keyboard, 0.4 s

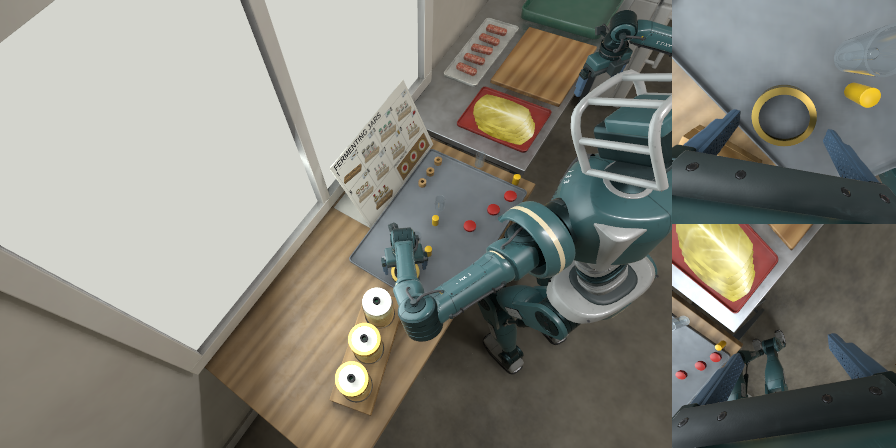R 617 1115 1030, 0 100 0, 94 0 34, 110. L 0 1348 568, 0 100 0, 100 0 8, 109. Base. Camera 1400, -14 87 48, 99 16 0

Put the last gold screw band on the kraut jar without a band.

L> f23
